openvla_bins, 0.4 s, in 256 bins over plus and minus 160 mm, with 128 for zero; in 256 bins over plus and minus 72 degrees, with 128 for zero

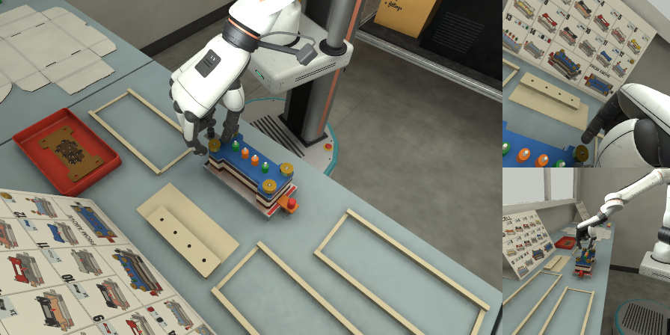R -74 -51 597, -2 58 82, -81 46 -35, 19, tips 21 39 177, 22 94 178, 9 63 95, -14 58 86, -31 59 76. Base. Camera 561, 2 -57 -82

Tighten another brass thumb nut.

128 126 126 128 128 128 32 128 129 128 128 128 128 128 127 134 128 128 130 129 126 132 128 128 128
